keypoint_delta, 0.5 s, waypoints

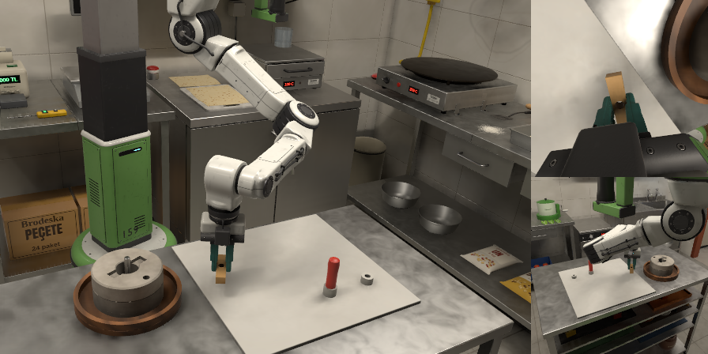R -52 710 1020, 0 100 0, -100 0 -3, 21. Base. Camera 782, 3 43 90, 100 -7 0

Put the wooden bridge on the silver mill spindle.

R344418453477499489525499511
